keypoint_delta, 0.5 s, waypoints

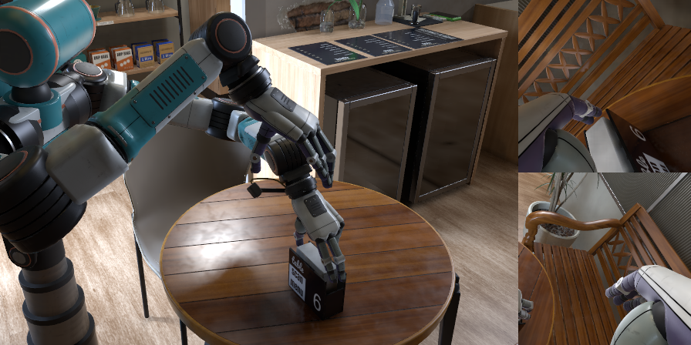R 50 382 705, 0 100 0, 97 0 -24, 93, tips 15 -10 122, 21 103 119, 4 105 123, -13 105 119, -28 101 98. L 113 653 828, 10 99 5, -51 1 86, 93, tips 12 16 119, 25 -114 115, 7 -118 120, -8 -29 64, -17 -31 56. Camera 1505, 0 48 88, 100 0 0

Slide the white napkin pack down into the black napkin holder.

R500500500 L499485500t500500500i497499500m498501501r500500499l501500501
